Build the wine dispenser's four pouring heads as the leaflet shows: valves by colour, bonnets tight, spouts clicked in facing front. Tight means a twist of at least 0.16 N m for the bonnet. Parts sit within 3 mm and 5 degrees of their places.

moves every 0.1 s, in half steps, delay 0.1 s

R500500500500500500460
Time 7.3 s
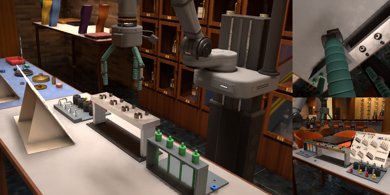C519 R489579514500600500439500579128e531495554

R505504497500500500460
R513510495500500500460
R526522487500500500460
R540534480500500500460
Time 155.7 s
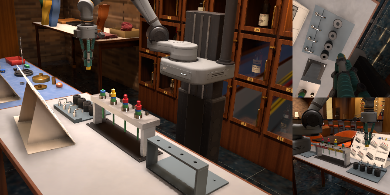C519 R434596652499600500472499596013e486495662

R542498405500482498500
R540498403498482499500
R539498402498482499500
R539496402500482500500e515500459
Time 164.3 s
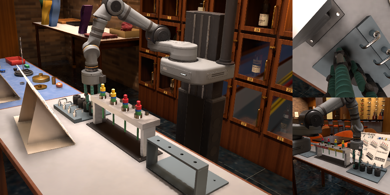C519 R441648631500600500421500439042e466522643

R500500500500500500493
hold
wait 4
R500488500
R500474500
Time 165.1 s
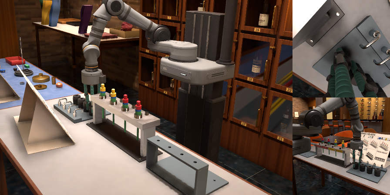C519 R441647631500600500421500439042e466521643

R500460500
R500448500
R500442500
R500442502500498500500
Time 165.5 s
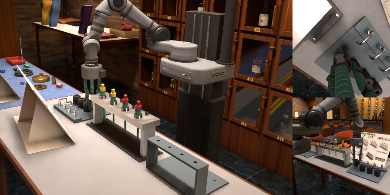C519 R441638631500600500421500439042e471513645

R500436502500490500500
R500426502500480500500
R500414500502472500500
R500406500502470500500
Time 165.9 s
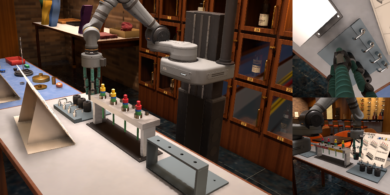C519 R441625631499600499426499433042e476506648

R498404499501470498500
R497408497501470498500
R503410489500468500500
R514416474500468500500
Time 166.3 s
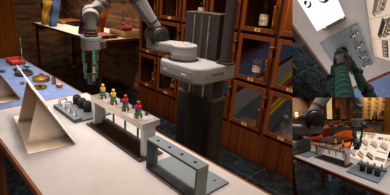C519 R441604631500600500443500418041e486497652

R528440456501468498500
R538468439501466498500
R549490424502466500500
R558498418500468500500
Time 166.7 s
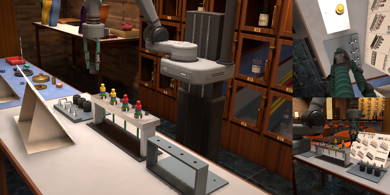C519 R446590622500600500465500406041e493493650

R561500415500470498500
R559500413500470498500
R556496412500470498500
R555494416498470499500
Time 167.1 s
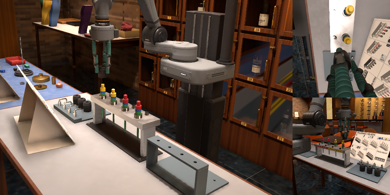C519 R460590601500600501491501400041e498491638

R557496416498470500500e511508460
R557498414500470500500
R555500414500472498500
R556500412498472499500
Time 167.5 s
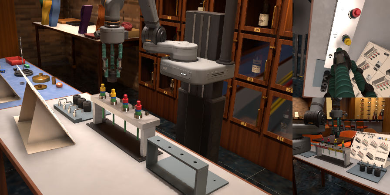C519 R473589583500600501514501401041e500493628

R558498411498470500500
R559494413498470500500
R559496415500470498500
R555500414500470498500
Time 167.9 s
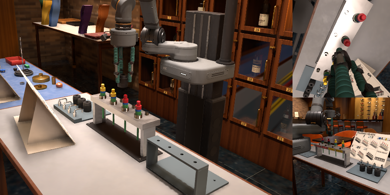C519 R486588563500600500536500407041e504495614

R552502419498472500500
R550500428498476500500
R538500445498480500500
R522504464498486500500
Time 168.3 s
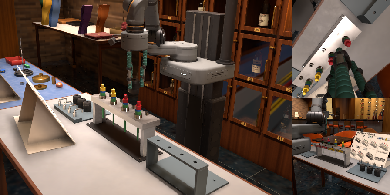C519 R496588548500600501552501415041e507498603

R511516479
R506526490
R503532495
R500534498
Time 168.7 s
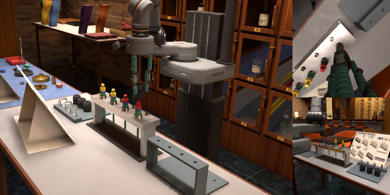C519 R499592542500600500558500418041e509500598

R498534500
R499532502
R500530502
R500530502500498500500
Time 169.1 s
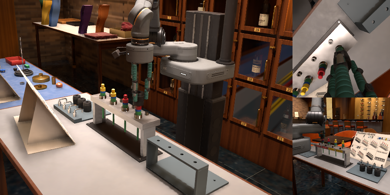C519 R499599542500600500557500418041e508502596

R500528500
R498524500
R498514500
hold
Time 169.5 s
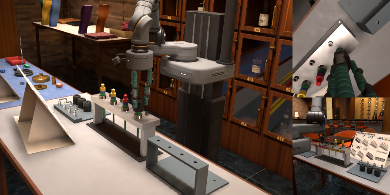C519 R499606542500600500558500419041e507505594

hold
R502500500
R502504500
R502506500
R500506500
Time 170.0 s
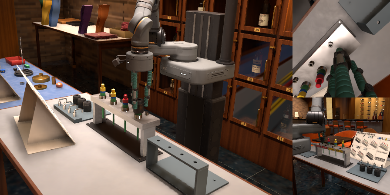C519 R499606542500600500558500419041e508505594

R500506500
R500508500
R500508498
R500508498
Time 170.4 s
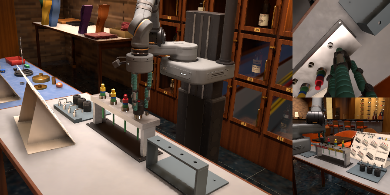C519 R499608542500600500558500419041e507506593

R500508500
R500506500
R500504498
hold
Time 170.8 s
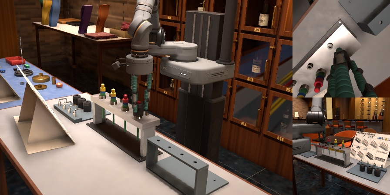C519 R499609542500600500558500419042e507506593

hold
R500504498500522500500
R500504498500548500500e499508504
R500504498500576500500
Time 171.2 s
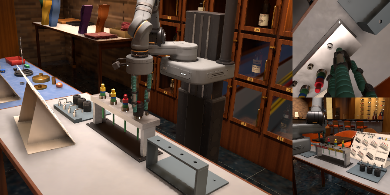C519 R499609542500600500548500412042e507507593

R500506500500596500500
R500504498500602500500
R500504498500606500500
R500504498500608500500
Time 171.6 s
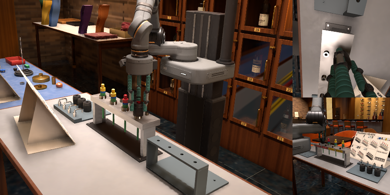C519 R499609542500600500480500402042e507507593

R500504500500606500500
R500504500500606500500
R500504500500606500500e499510504
R500506498500606500500
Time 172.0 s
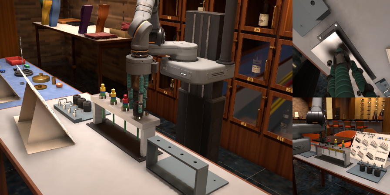C519 R499610542500600500416500446042e507508593

R500506498500602500500
R500506498500584500500
R500506498500562500500
R500506498500534500500
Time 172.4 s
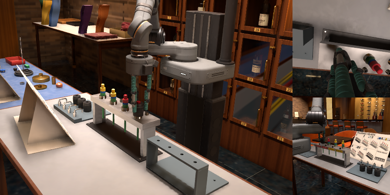C519 R499610542500600500400500506042e507509594

hold
hold
R501506498500522500500
R501506498500546500500
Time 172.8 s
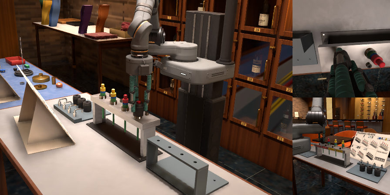C519 R499610542500600500402500521042e507509594

R501506498500568500500
R500506498500588500500
R500506498500598500500
R501506498500600500500
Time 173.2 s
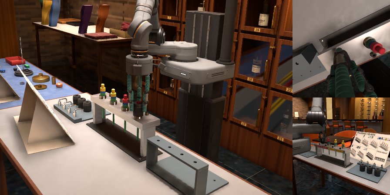C519 R499610542500600500430500572042e507509594

R501506498500600500500e501510504
R501506498500600500500e500512502
R501504498500598500500e500508500
R501504498500598500500e500506500
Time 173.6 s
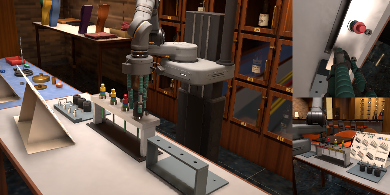C519 R499610542500600500489500599042e507510594

R501504498500600500500e500506502
R501504498500600500500e500506502
R500504498500600500500
R500504498500600500500
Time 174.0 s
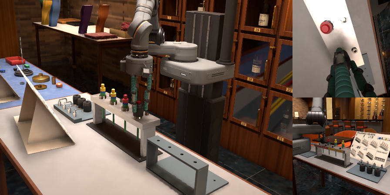C519 R499610542500600500559500581042e507511595

R500504498500598500500
R500504498500596500500
R500504498500580500500
R500504498500556500500
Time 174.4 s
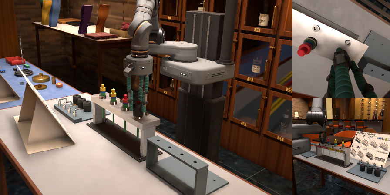C519 R499610542500600500599500512042e507512595

R500504498500530500500
R500504498500512500500
hold
hold
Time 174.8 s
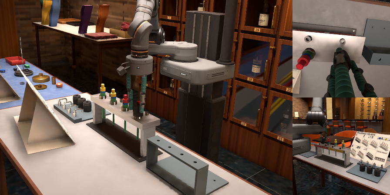C519 R499610542500600500600500493042e507512595

R500502498500500500515
R501500498500496500508
R501500498500478500500
R500500500500456500500
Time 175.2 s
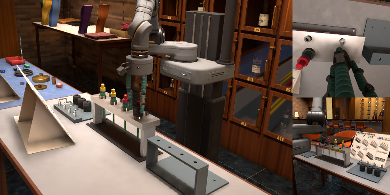C519 R499610542500600500600500494047e507512595

R499500502500428500500
R500500502500408500500
R500500500500400500500e500500500
R500498500500396500500e500502498
